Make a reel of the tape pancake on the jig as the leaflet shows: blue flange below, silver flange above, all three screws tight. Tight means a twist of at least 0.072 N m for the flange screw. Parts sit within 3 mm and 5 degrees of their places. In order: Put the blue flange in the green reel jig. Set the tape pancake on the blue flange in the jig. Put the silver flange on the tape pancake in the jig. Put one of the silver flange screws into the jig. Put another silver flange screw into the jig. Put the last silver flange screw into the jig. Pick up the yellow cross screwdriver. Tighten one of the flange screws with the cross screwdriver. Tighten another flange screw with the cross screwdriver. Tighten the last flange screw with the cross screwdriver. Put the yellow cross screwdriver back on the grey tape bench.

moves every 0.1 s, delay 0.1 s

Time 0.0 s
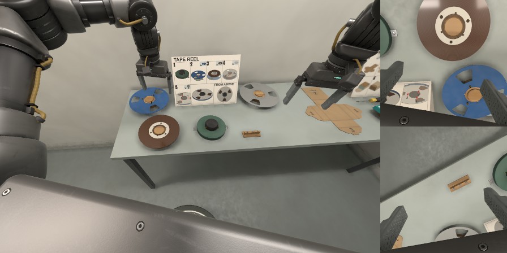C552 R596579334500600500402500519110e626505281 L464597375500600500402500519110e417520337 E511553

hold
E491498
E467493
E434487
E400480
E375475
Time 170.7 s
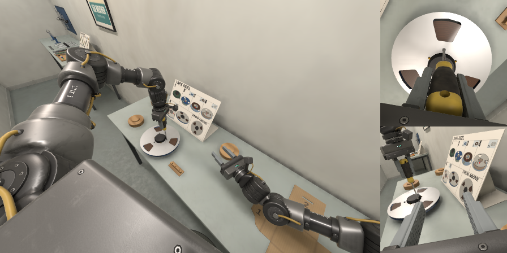C546 R533636342450509586587500550055e619607252 L461645391500600500466500406033e419546358 E530546

L500497499500478500500
L499499499500458500500
L499500499500447500500
L499500498500445500500
L500500498500446500500
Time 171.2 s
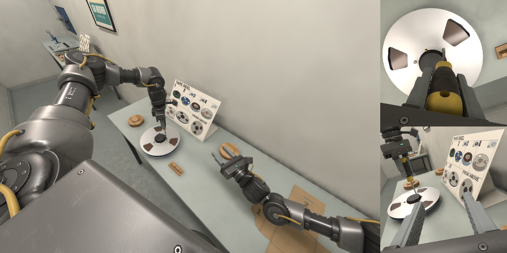C546 R533636342450509586587500550055e619607252 L460644391500600500525500403033e417548358 E530546

L501500498500446500500e499505499
Re501503499 L501499499500445500500
L501499499500445500500
L501498499500445500500
L500501500499445500500
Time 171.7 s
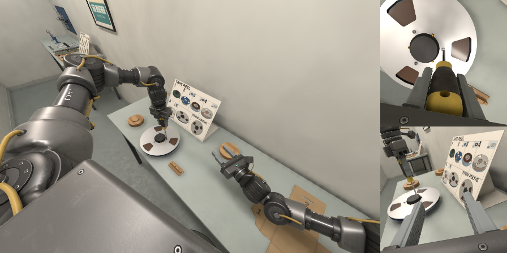C546 R533635342450509586587500550055e619607252 L461643391500600500594500467033e415549357 E530546

L501499501499445500500e501502501
L502500499500446500500
Re500499500 L502499500500445500500e501500500
L501500499500445500500e503497501
Re500500500 L501499500500445500500
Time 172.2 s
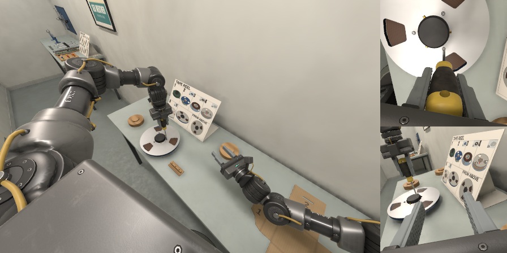C546 R533635342450509586587500550055e619608252 L461643391501600500580500560033e415552357 E530546

L501500501500445500500e501501500
L499501501499445500500e503498501
Re500498500 L501497502500444500500
Re500501500 L501500500500444500500e502501501
Re501504501 L499501499500445500500e502499501
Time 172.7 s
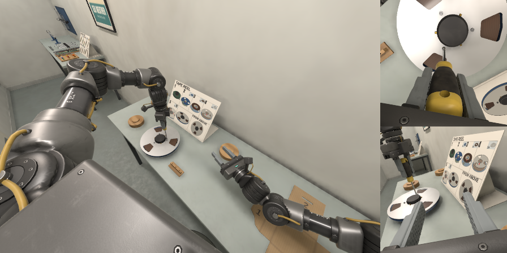C546 R533636342450509586587500550055e618607252 L462644391500600500492500600033e416552357 E530546

L501497502500446500500
Re500500500 L500500502499446500500e501501500
L499500502499444500500e501499501
L499499500500448500500
L499500499500467500500
